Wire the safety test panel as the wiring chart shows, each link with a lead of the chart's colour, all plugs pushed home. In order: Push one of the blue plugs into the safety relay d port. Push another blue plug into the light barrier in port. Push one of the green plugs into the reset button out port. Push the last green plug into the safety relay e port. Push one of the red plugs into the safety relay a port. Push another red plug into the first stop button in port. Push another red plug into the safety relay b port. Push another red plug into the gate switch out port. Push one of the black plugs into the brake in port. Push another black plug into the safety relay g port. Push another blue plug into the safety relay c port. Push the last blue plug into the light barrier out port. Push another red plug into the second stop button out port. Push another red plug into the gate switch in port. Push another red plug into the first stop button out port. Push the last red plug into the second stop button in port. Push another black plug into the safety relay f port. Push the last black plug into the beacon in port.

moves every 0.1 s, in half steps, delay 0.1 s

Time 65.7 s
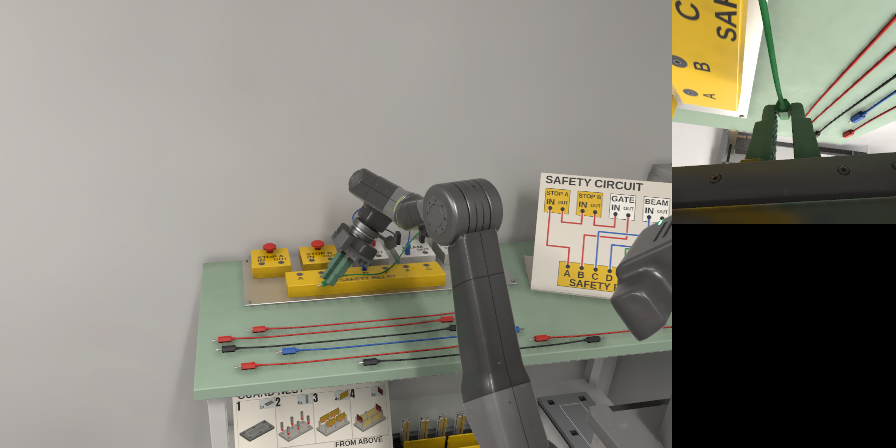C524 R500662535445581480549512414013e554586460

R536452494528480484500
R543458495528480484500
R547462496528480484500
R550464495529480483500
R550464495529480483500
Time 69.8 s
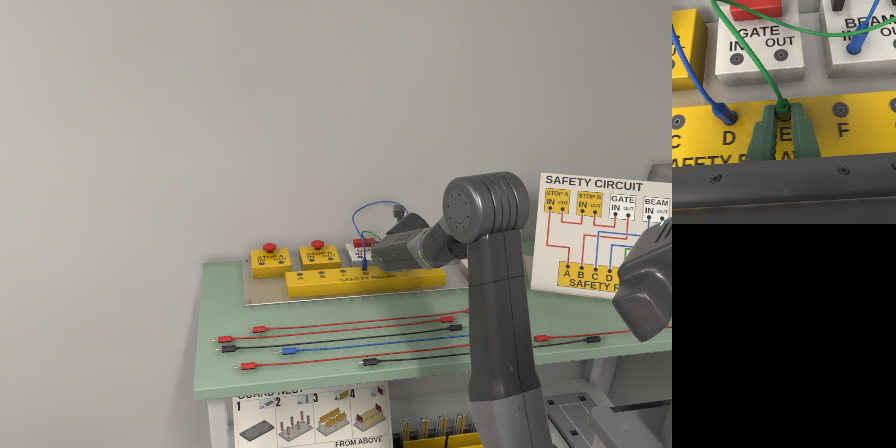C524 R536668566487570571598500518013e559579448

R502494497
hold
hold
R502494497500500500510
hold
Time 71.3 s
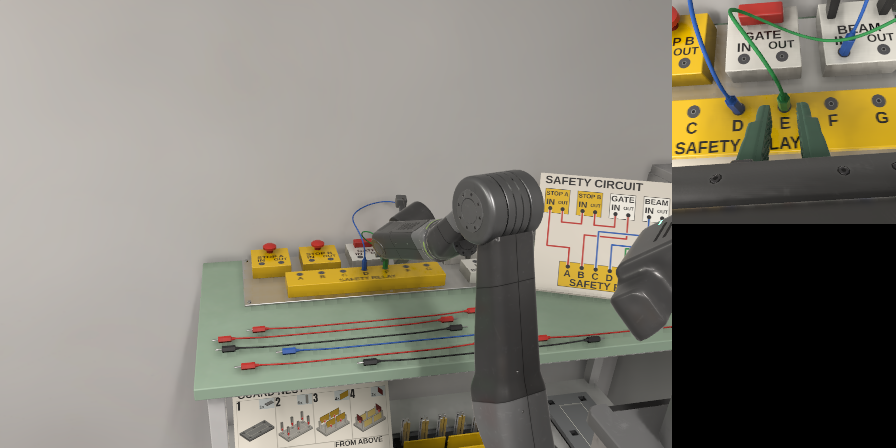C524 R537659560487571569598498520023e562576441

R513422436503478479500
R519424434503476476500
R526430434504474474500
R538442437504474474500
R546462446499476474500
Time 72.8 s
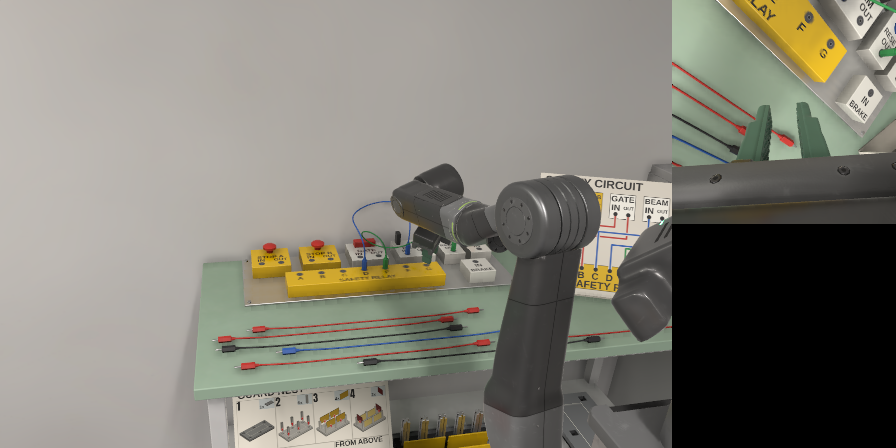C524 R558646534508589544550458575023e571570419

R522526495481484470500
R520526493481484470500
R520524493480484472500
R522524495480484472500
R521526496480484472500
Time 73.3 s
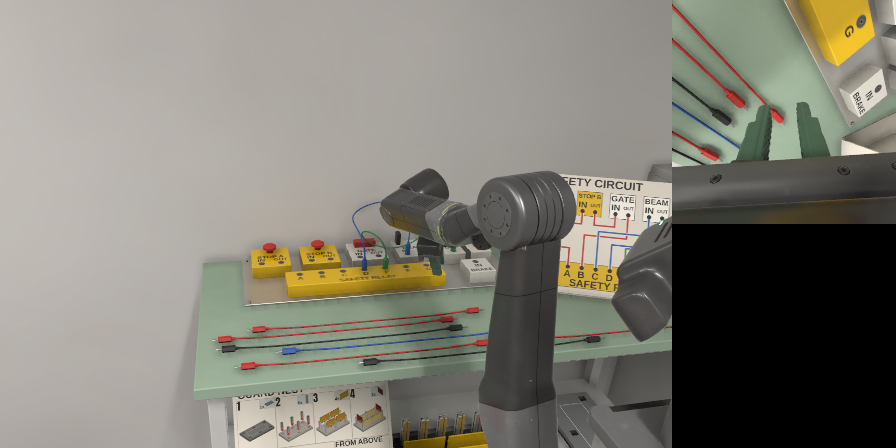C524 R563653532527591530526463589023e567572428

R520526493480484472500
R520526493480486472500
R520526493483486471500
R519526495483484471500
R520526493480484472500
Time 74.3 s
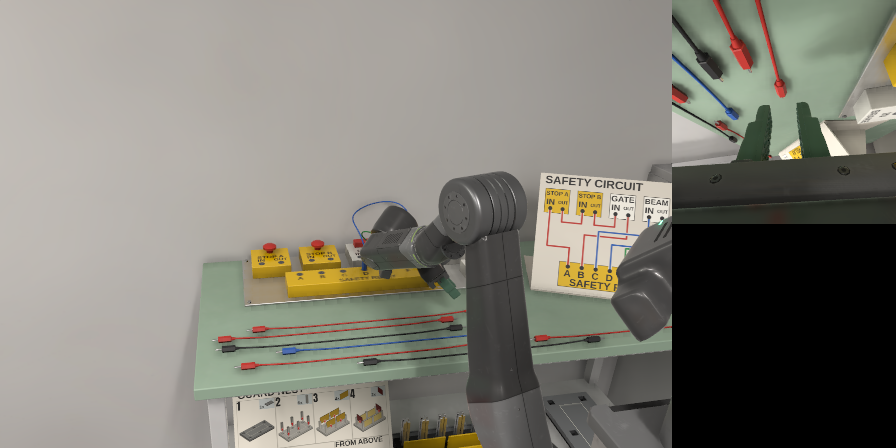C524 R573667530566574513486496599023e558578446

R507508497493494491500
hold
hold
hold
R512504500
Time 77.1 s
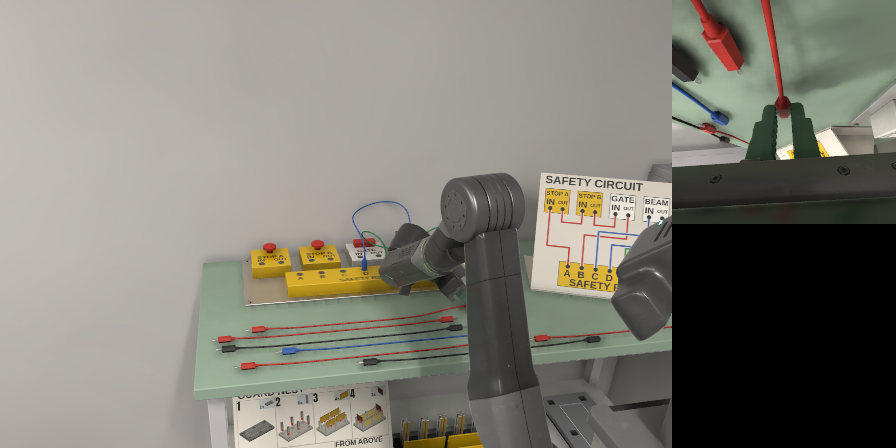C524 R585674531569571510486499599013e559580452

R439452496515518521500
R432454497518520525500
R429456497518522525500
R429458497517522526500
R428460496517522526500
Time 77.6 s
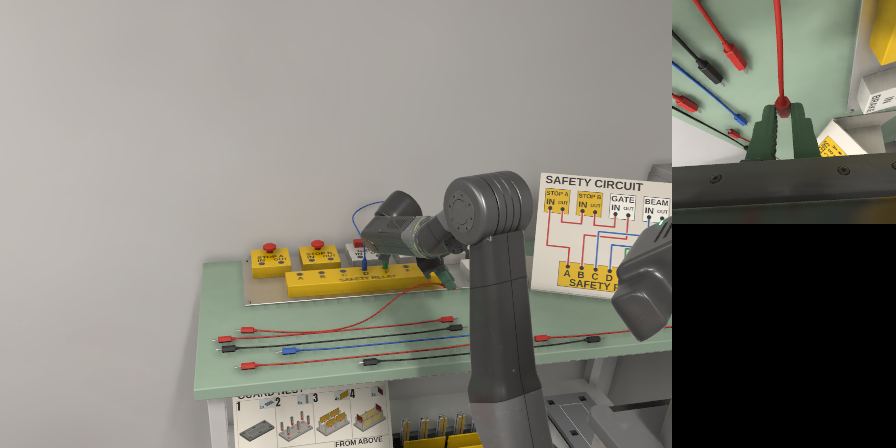C524 R569661531556582511504484599013e559577444

R426464495517522526500
R423470496518522525500
R422474498518522525500
R422476498518520525500
R420478497519520527500
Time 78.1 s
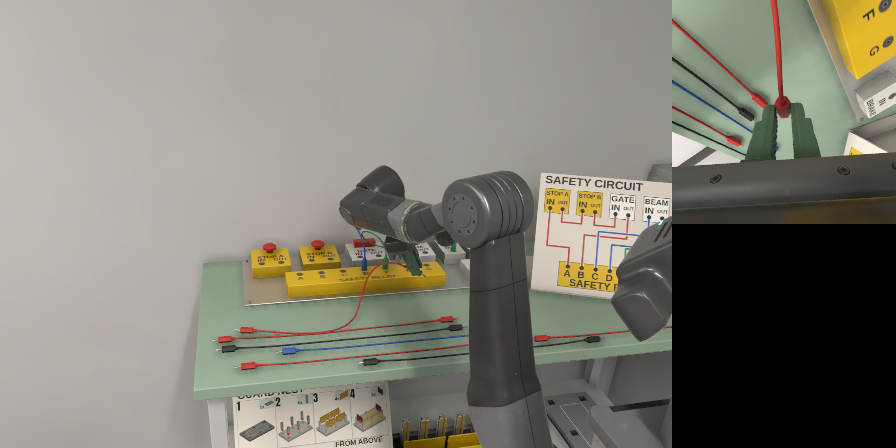C524 R548652531539591515529472591013e557576439

R420478497519522527500
R420478497517522526500
R420478497518520525500
R420478497518520525500
R422478498517522526500
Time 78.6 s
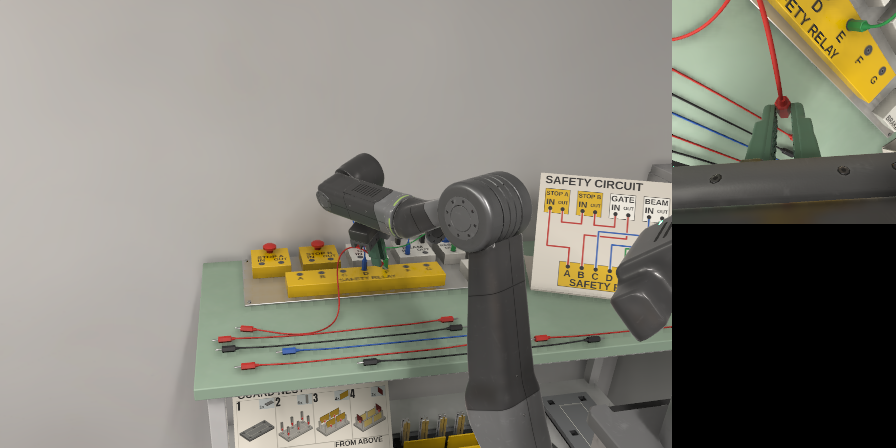C524 R526647530521594525553467578013e555575435

R423478500519522527500
R424480503520520526500
R428486515518520525500
R435494531517522526500
R442502547519522527500
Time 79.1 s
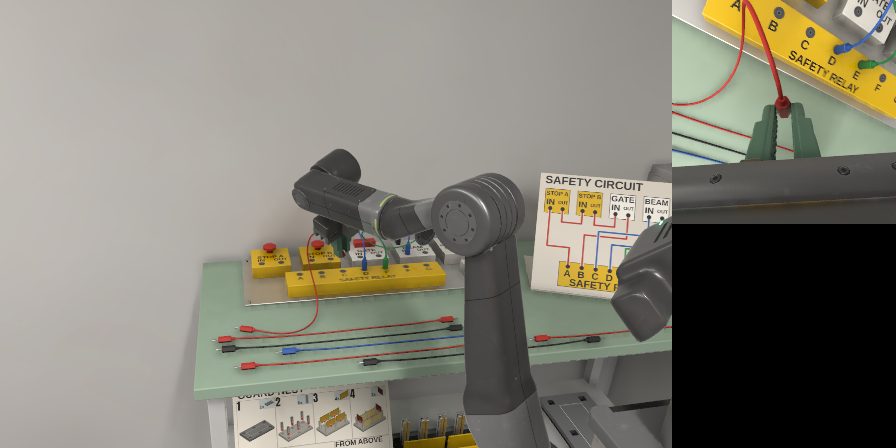C524 R505641532506592538575471560013e552575433

R445506556520520526500
R447508561520520526500
R449510562520520526500
R454518557520522526500
R462530547518522525500
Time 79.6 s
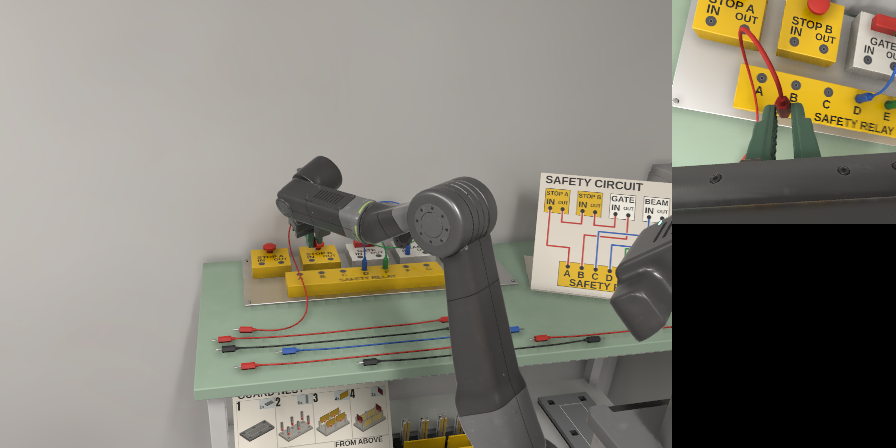C524 R490643547494584553590482539013e544580440

R472546535518520525500
R484560523519518523500
R490564513515514518500
R494558506509510512500
R499542502505506508500
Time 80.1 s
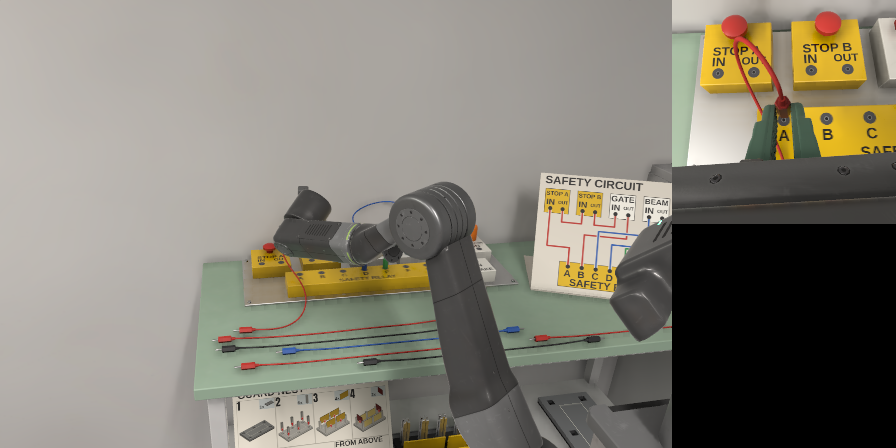C524 R482657556488573567598497520013e539584445

R503524499
R505508499
hold
hold
hold
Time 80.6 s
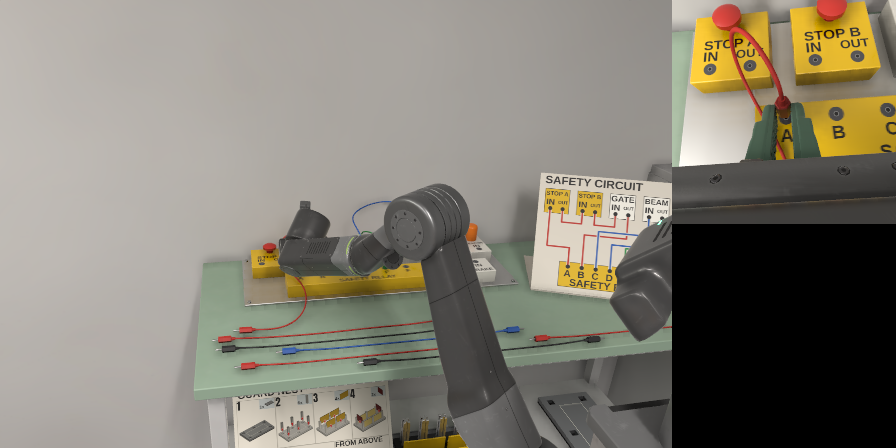C524 R482663556488571569598500517013e538585447

hold
hold
R504496498
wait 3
R503502499
R503508499
R501512498
R501512498
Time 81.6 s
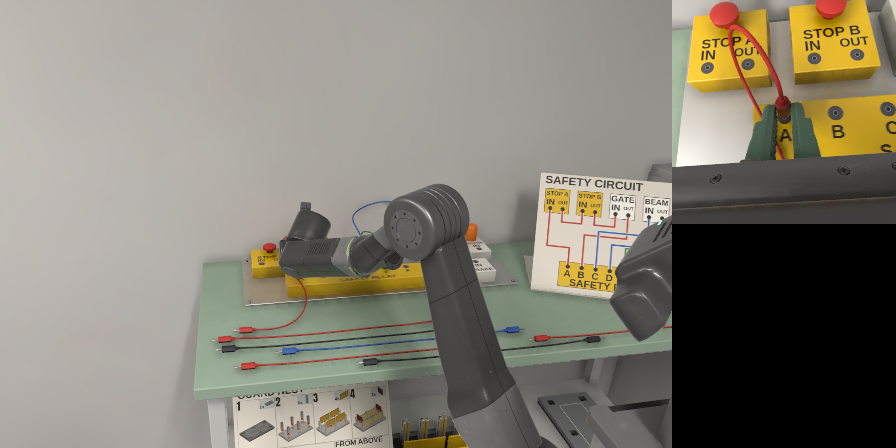C524 R482664556488571569598500517013e538585447

R501518498
R504522498
R504526498
R503526499
hold
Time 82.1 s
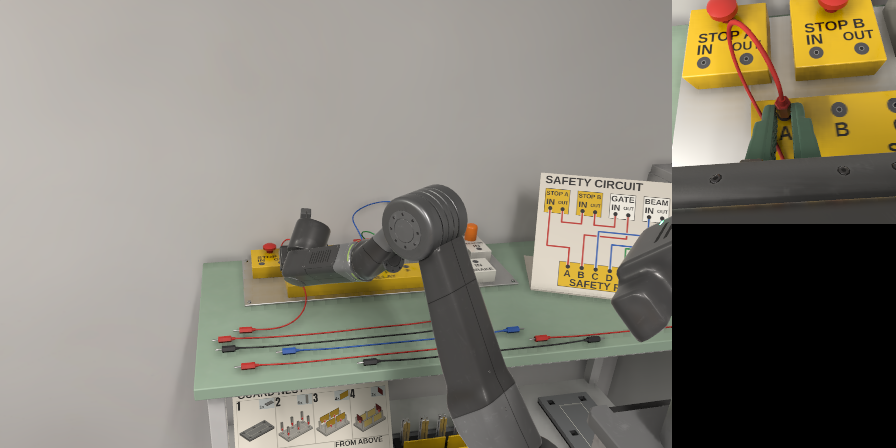C524 R482667556487570570598501518013e537586448

R503518499
R503504499
R503496499
R503494499
hold
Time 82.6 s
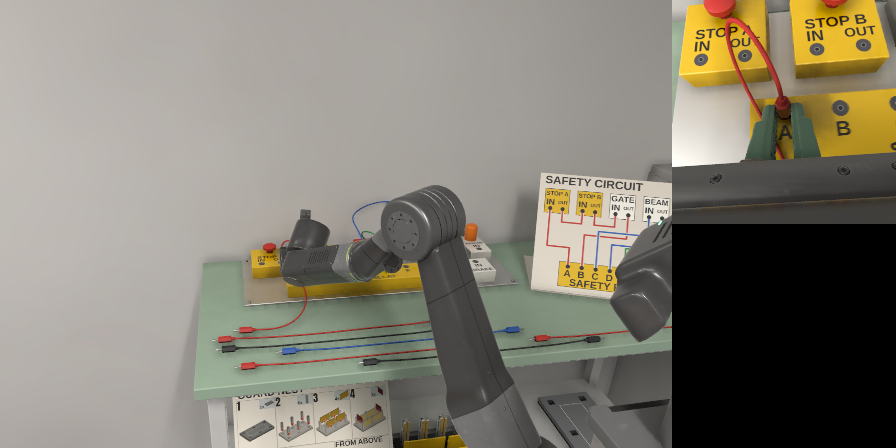C524 R482668556488571569598500518013e537586449

hold
R504494498502500501510
hold
hold
hold
R500494496
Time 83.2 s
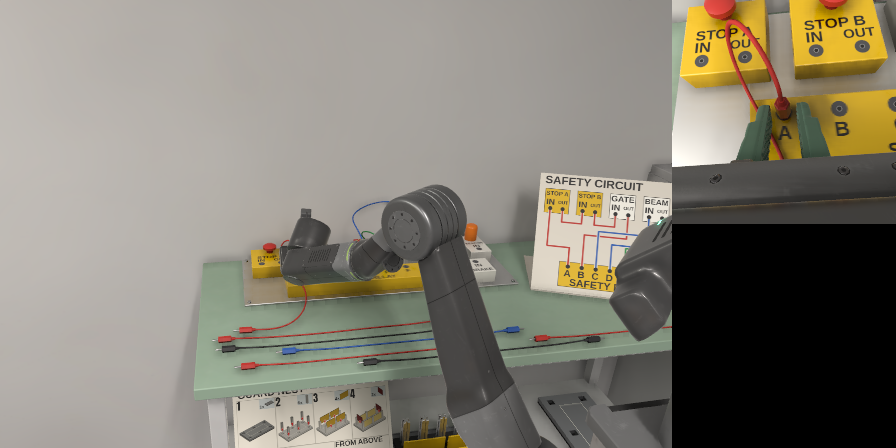C524 R482668556487571569598501518023e537586448

R502484489
R506464478499502502500
R510444464500504504500
R511430451499510509500
R512424442497516517500
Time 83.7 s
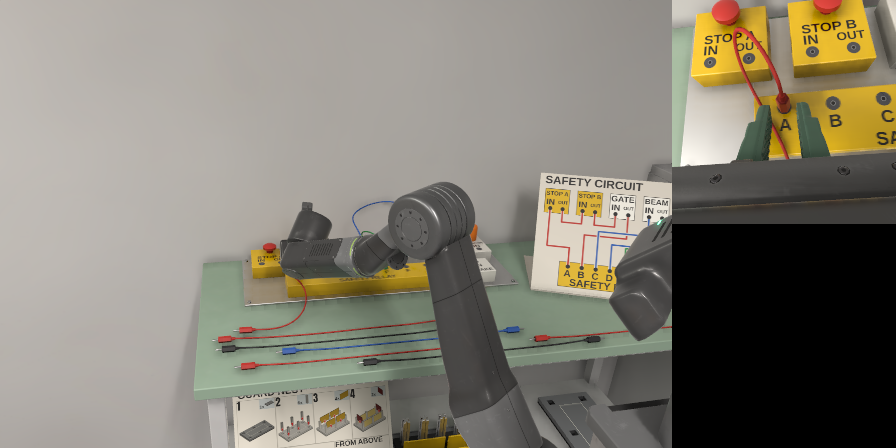C524 R483661552487571569599502516023e540582444

R512420437497522521500
R510420433496524523500
R505428430494526525500
R495442427493526526500
R486462433490524524500
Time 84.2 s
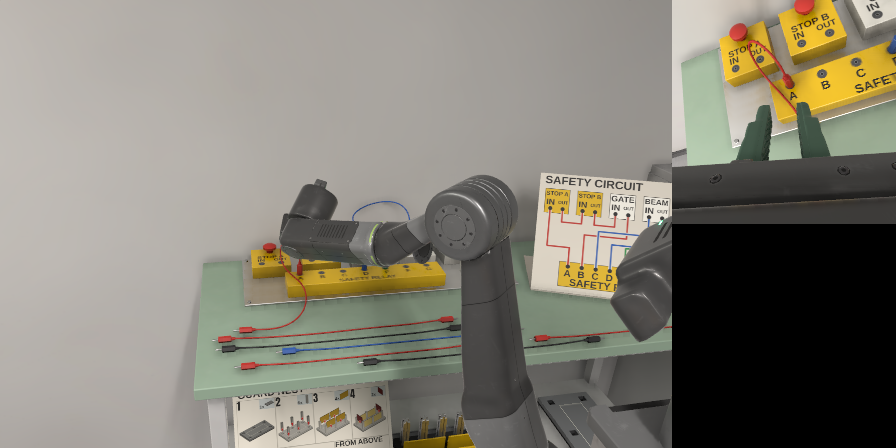C524 R485641535487571569598521496023e551574428

R481484446485522521500
R482504464479520520500
R486518480473518521500
R490524489472516520500
R490528489472516520500
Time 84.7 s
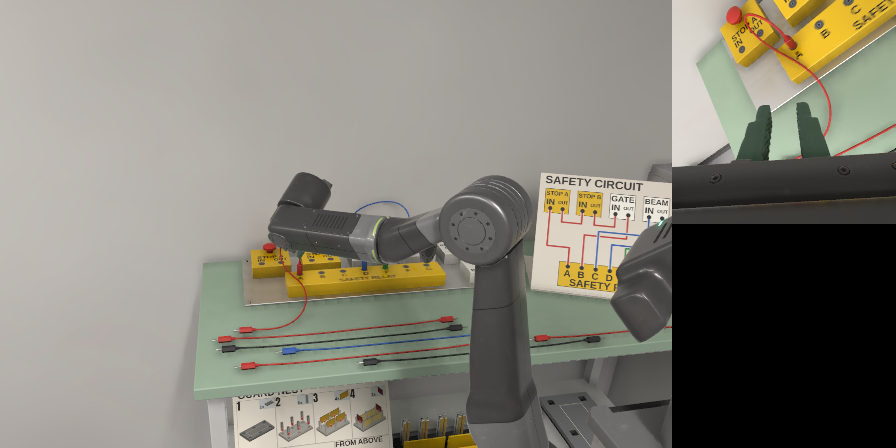C524 R481638522485578560588538472023e553573424

R488526488472516520500
R490524489472516520500
R490526489472516520500
R490526489470516519500
R490524489472516520500
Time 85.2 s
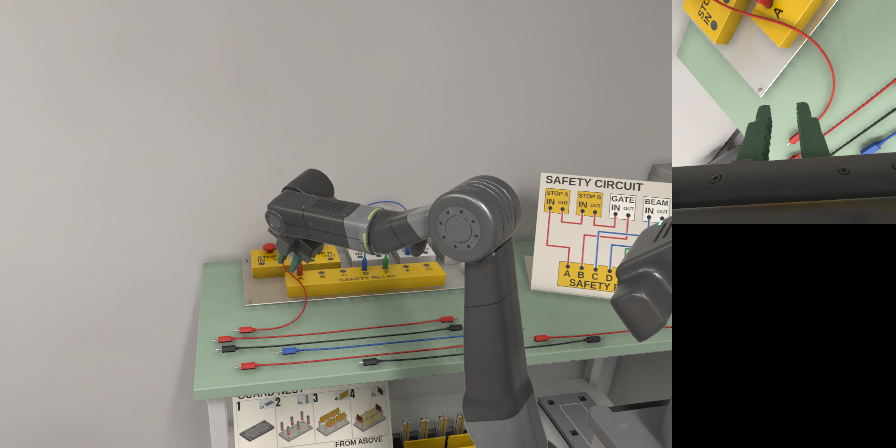C524 R477645520477588541574543449023e550575428

R490526489472516520500
R490526489472516520500
R490526489472516520500
R491524488472516520500
R491524488472516520500
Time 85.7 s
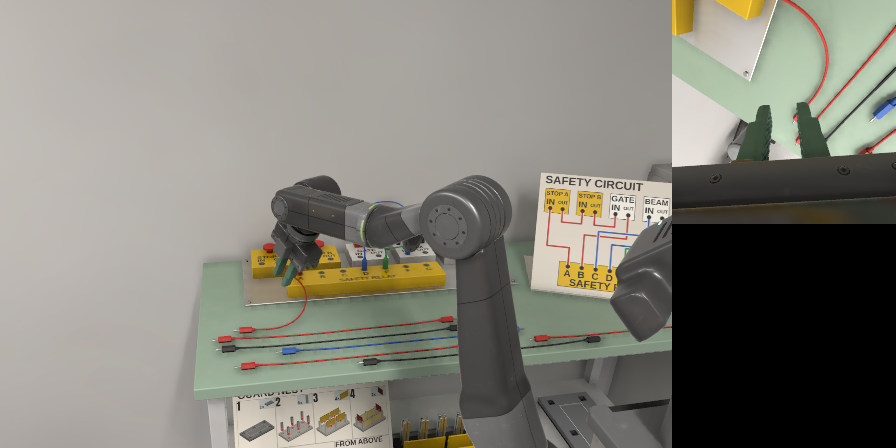C524 R474653517465591521557539427023e548576433

R490524489472516520500
R490524489472516520500
R490524489472516520500
R490524489472516520500
R490524489472516520500
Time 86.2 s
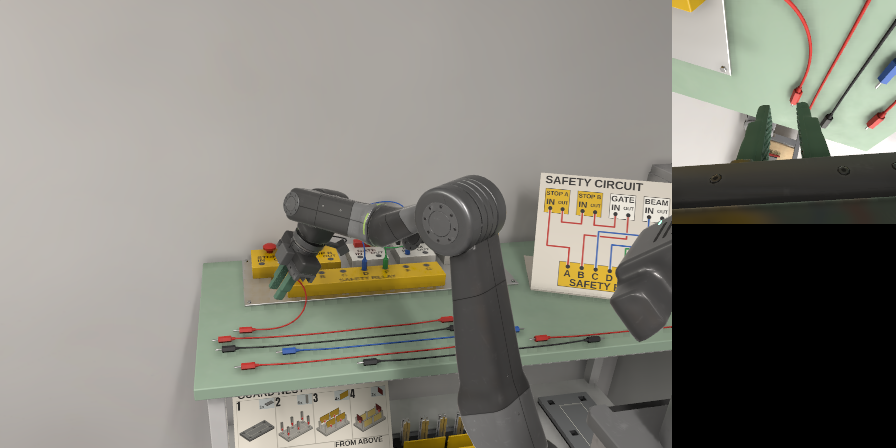C524 R471660514450587504538526411023e548578438

R490524489472516520500
R490524489472514520500
R490522489474514520500
R492518490478512517500
R495510492484510511500
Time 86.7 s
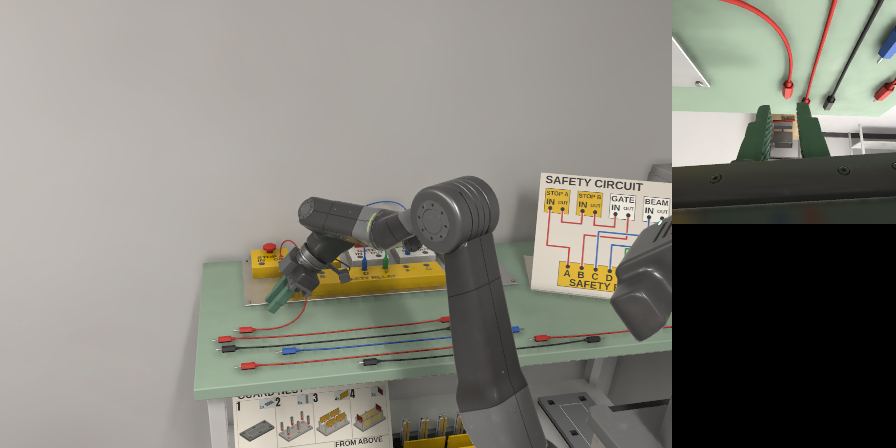C524 R467667512435575491522507403023e547580444

R499506495491506507500
R500502496496502502500
hold
hold
hold
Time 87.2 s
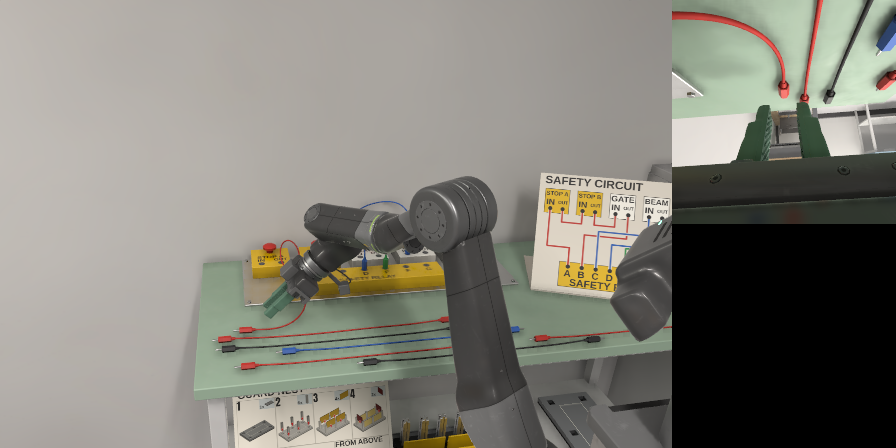C524 R466669511430571488517500401023e547581446

R490504497
R475512494500502500500
R459522491500504500500
R451528489502504501500
R459532491502504501500
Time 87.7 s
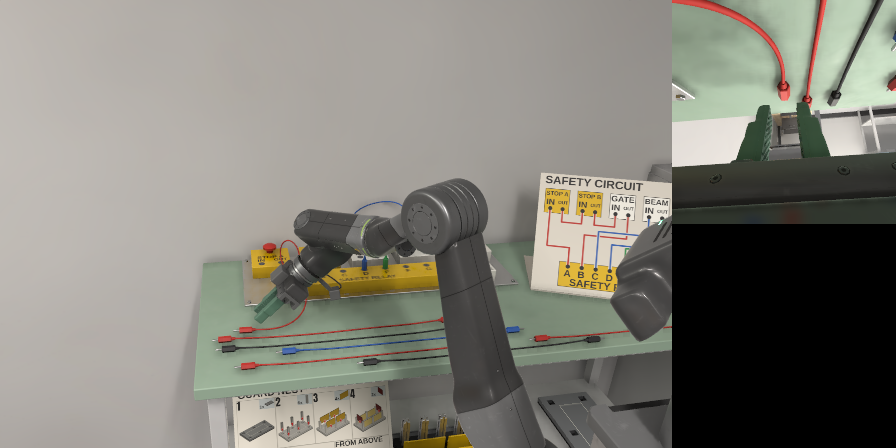C524 R460672510430571489515500401023e544582447

R475530494
R489522496
R497512498
R501504498
hold
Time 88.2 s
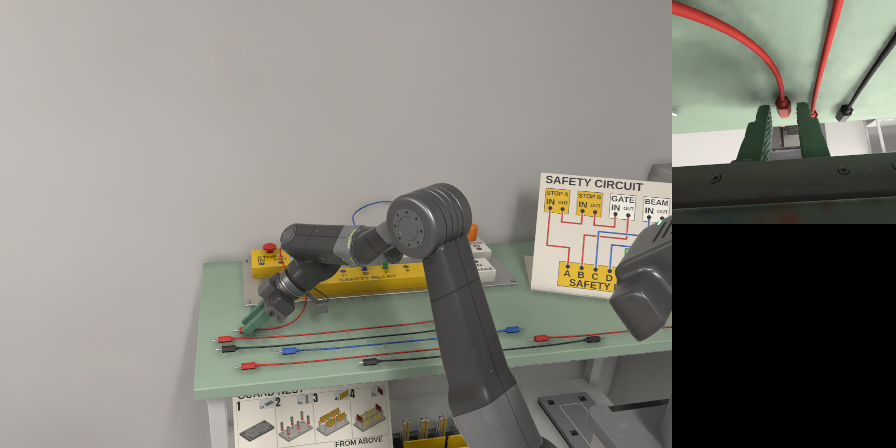C524 R454679509430571491514501401023e539585449

hold
R503498499500500500477
hold
hold
hold
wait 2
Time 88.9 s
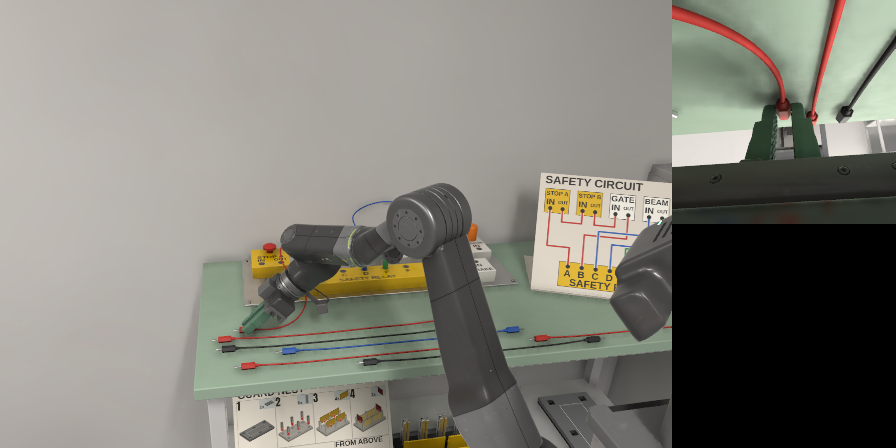C524 R454679509430571491514500401013e539585449

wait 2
R501486498
R503472499
R502454504505496496500
R502444508511490493500
R503442514516486489500
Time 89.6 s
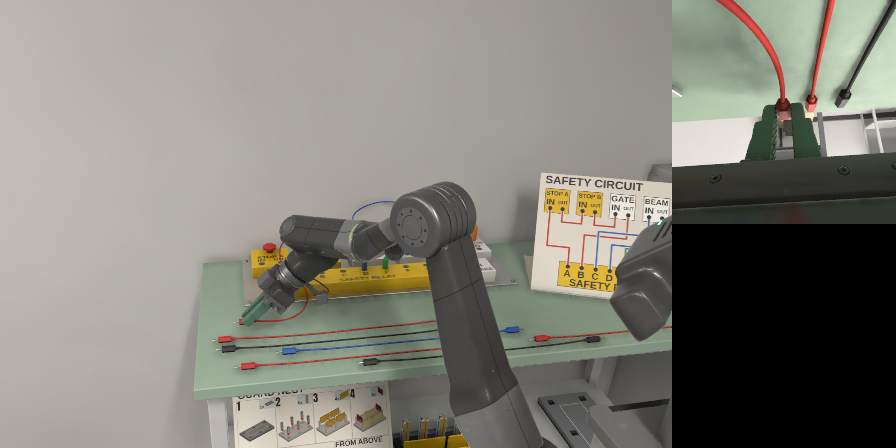C524 R454672510431572491516503401013e540584447

R503446518521482485500
R501450522525478482500
R501452522525478482500
R503452523525478482500
R504450521526478483500
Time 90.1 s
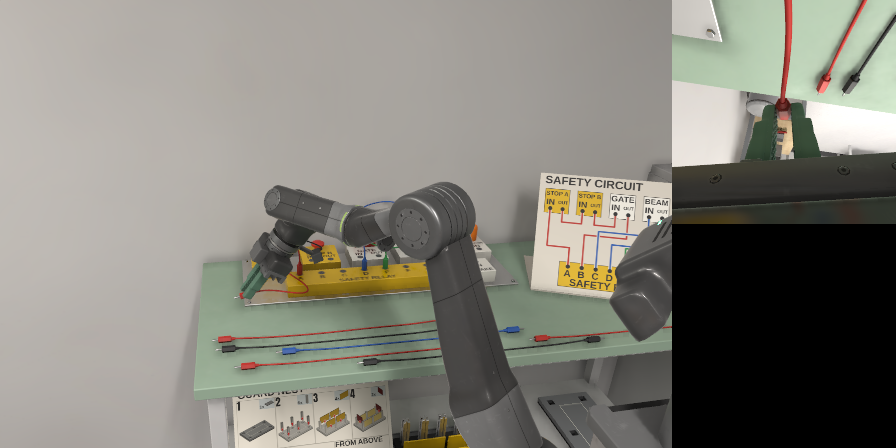C524 R455659516445583495535518408013e539583445

R504450521526478483500
R504452524525478482500
R502458527525478482500
R503464530525478482500
R503474537525478482500
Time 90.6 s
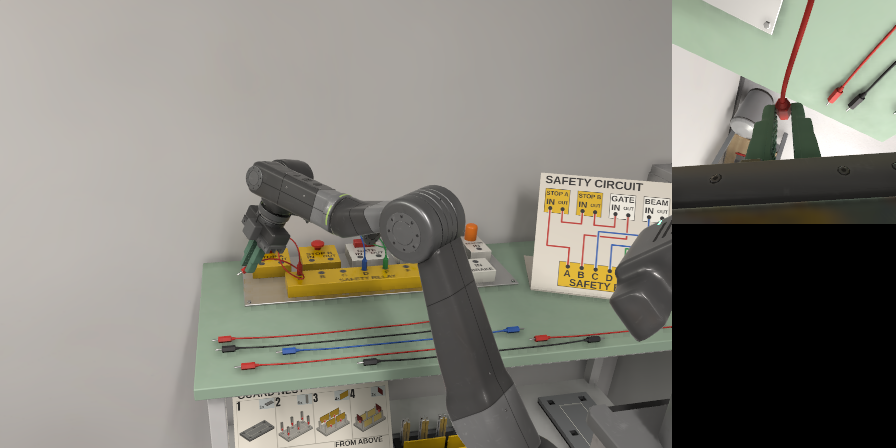C524 R455647523459591506557530424013e536585445

R504486547526478483500
R504496551526478483500
R504498551525478482500
R504498551526478480500
R504498551527478481500
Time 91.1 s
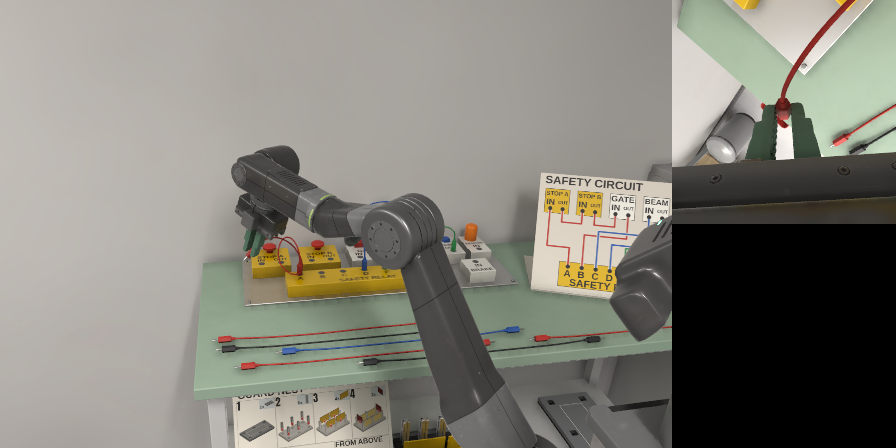C524 R456644536472594520577534445013e529590450

R504498551526478483500
R506498552526478483500
R506498552525478482500
R504496551525478482500
R503498553526478483500
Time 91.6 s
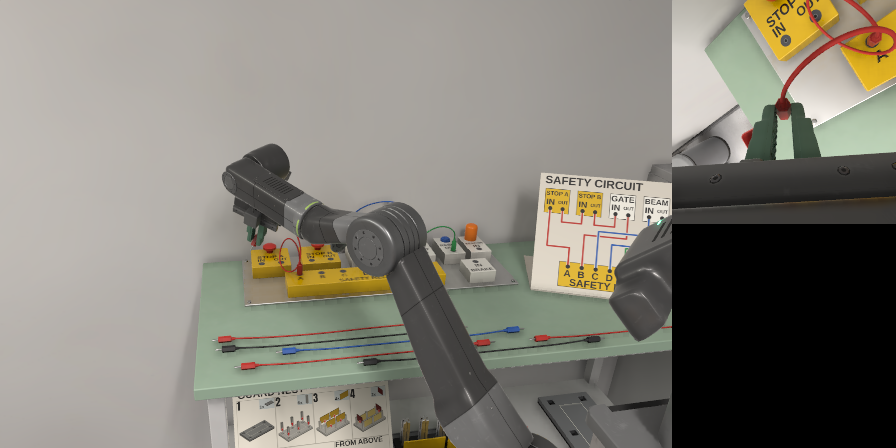C524 R456644550482591537591530471013e524596455

R504498551526478483500
R503504549526478483500
R504512544526478483500
R504524535527478481500
R505534526526480480500
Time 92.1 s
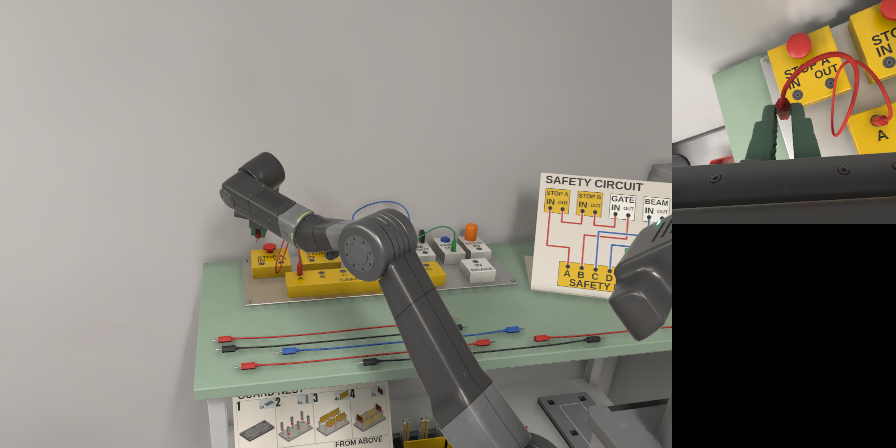C524 R457647563487583554598518497013e521600458

R504542521525480482500
R502546520523480486500
R502546513519482488500
R502542508512488491500
R502532504508494495500
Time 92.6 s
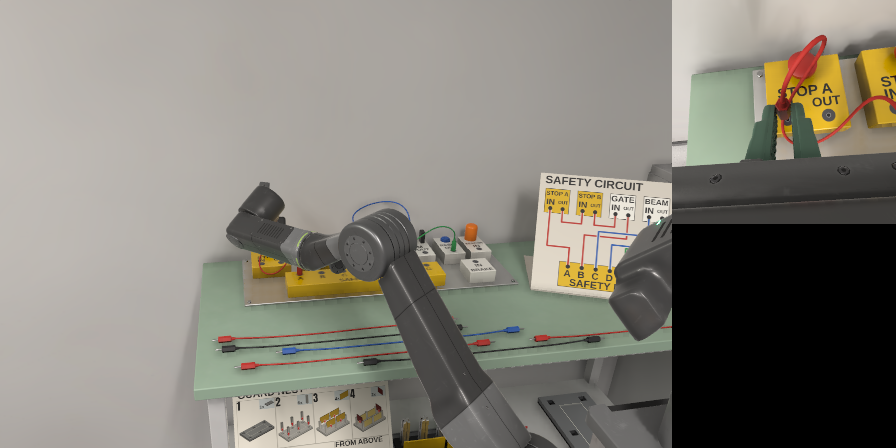C524 R457659569488572568599502516013e520600458

R503520502
R503508499
hold
hold
hold
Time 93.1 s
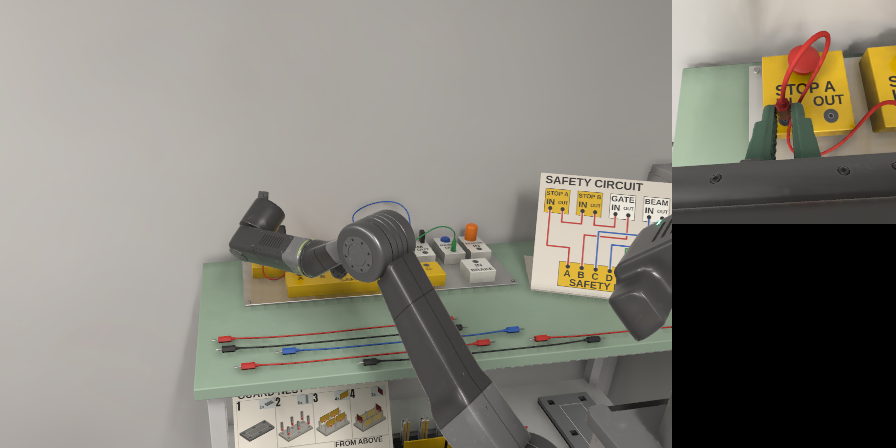C524 R457663569488571569598500518013e520601459

R504502498
R504506498
R501510498
R501512498
R501518498
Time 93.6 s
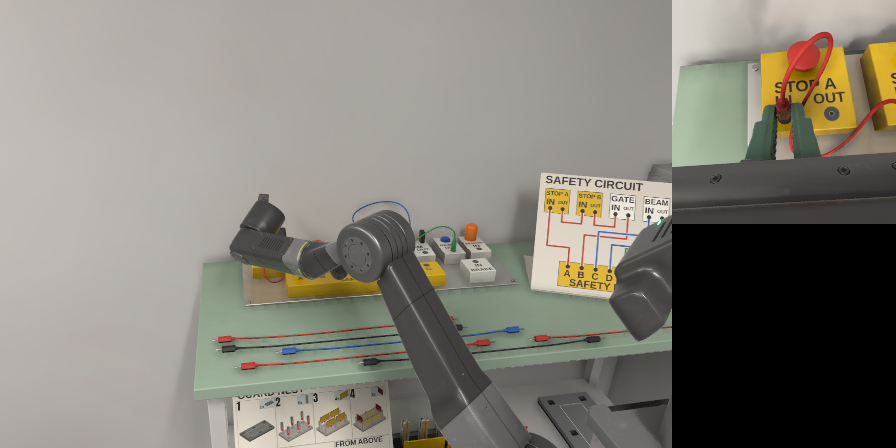C524 R457665569488571569598500518013e520601459

R502524497
R502526497
R504524498
R503524499
R503520499
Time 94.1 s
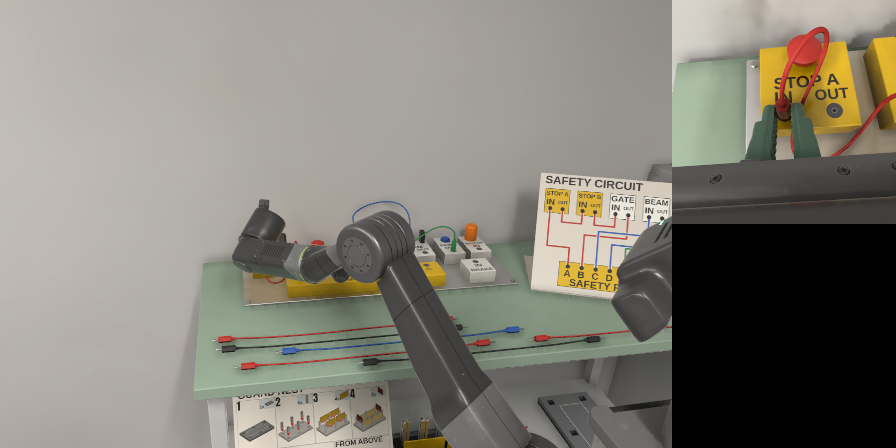C524 R457668569487570571598500518013e520602459

R503504499
R504496498
R504494498
hold
hold
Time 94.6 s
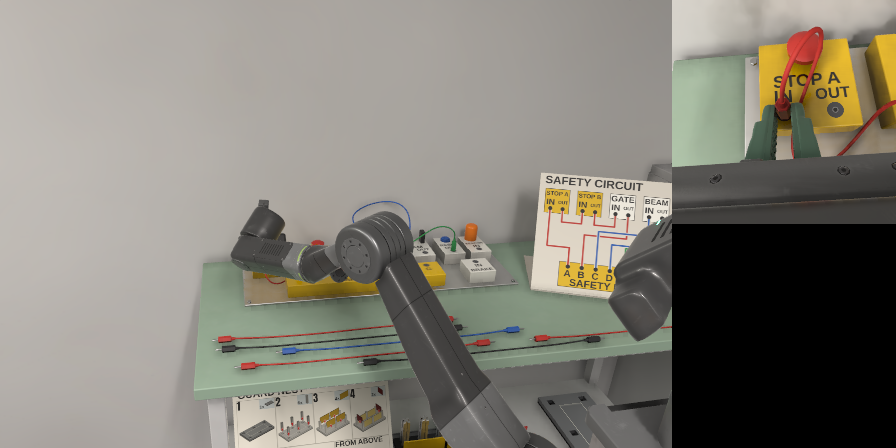C524 R457668569487571569598500518013e519602460

R502494497500500500510
hold
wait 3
R503498499
R504492498
R505482491
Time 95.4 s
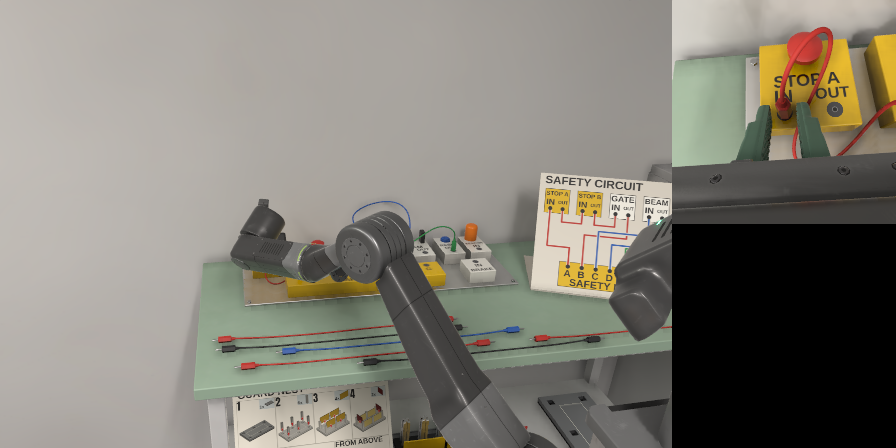C524 R457668569488571569598500518023e519602459

R506466478501502503500
R507448465500504504500
R509434454499508509500
R511426443498516515500
R512422437495522520500
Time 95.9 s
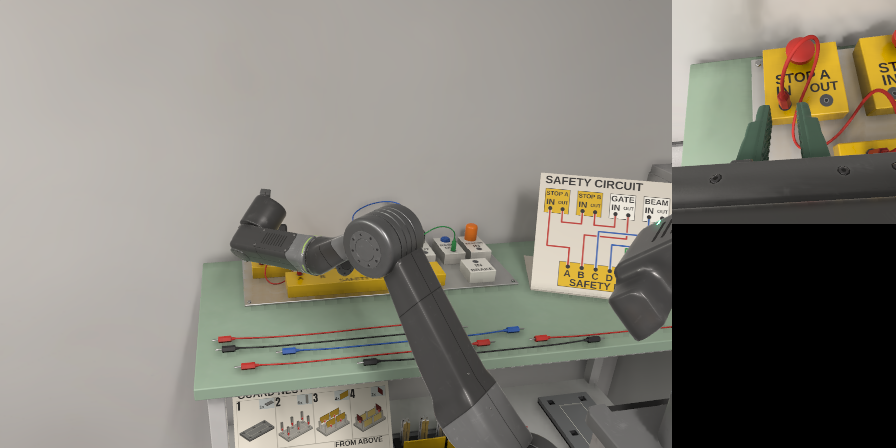C524 R458657563487571569599504514023e523596453

R513422436496524523500
R512432430494524525500
R512444421494524525500
R510458413494526525500
R510472406496526523500
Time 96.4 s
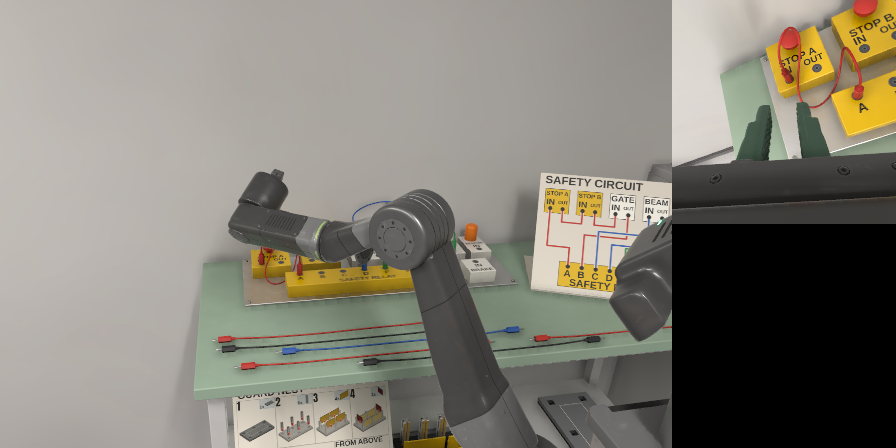C524 R461639544487571569597525493023e532584439

R509484407494524525500
R509492415490522524500
R505502433485520521500
R502514454479518520500
R499522471474516520500
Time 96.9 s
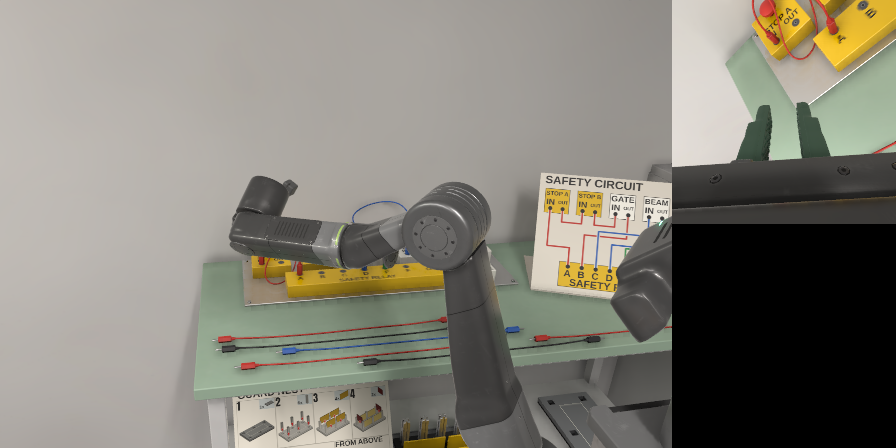C524 R463635522486573567585543470023e541577427

R498524480472514520500
R498526485472512520500
R498526487472512520500
R497526486472512520500
R496528484472512520500
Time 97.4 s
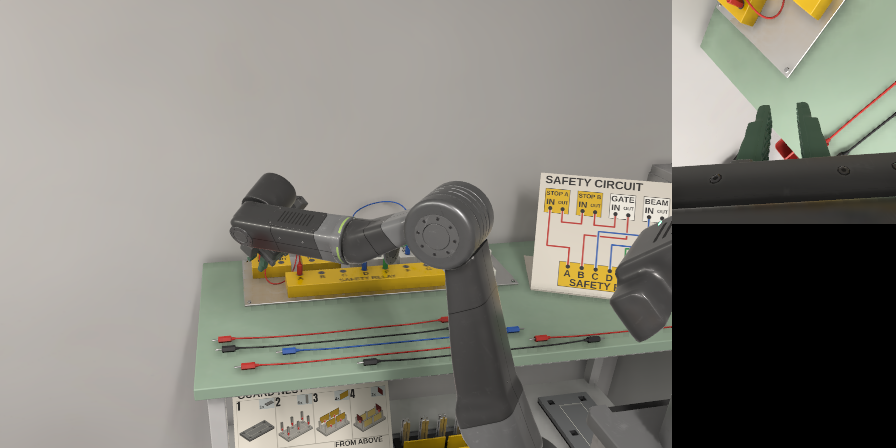C524 R461642516479585549571548448023e542577428

R498526485472514520500
R499526486472514520500
R498526485472512520500
R498526485472512520500
R498524485469512521500
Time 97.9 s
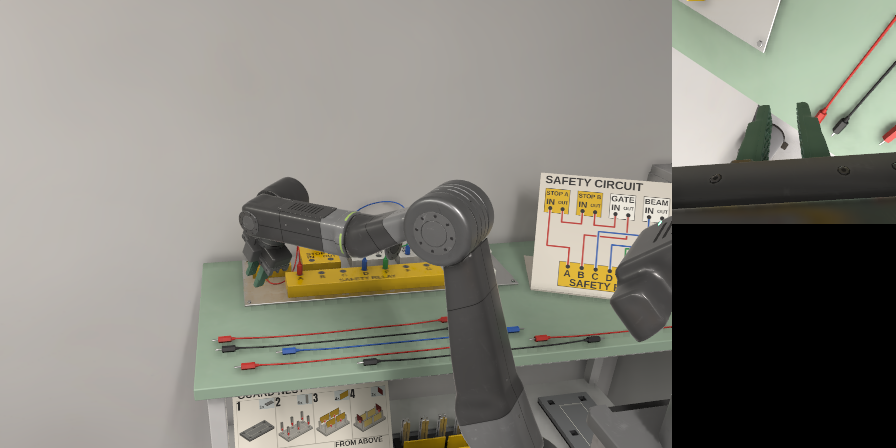C524 R460650512467590529554543428023e542577431

R498526485469512521500
R498526485472512520500
R498526485472512520500
R498526485472512520500
R498528485472512520500
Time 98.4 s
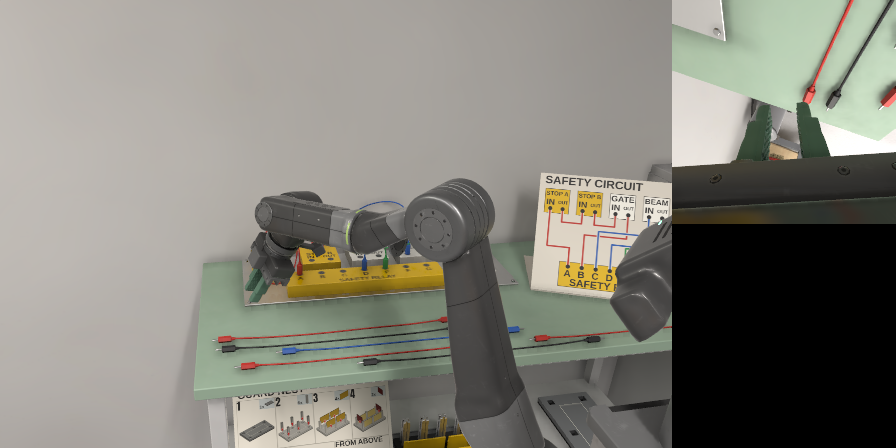C524 R459658508452588509538530412023e543578434

R498526485472512520500
R498524485472512520500
R499524486473512519500
R498524485473512519500
R498518487478510517500
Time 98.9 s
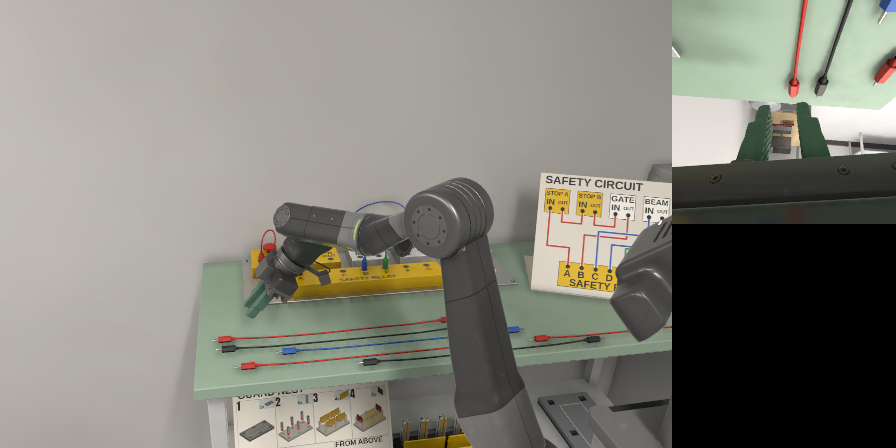C524 R457665505437578494523511403023e544579439

R501512491484508511500
R500506496491504507500
hold
hold
hold
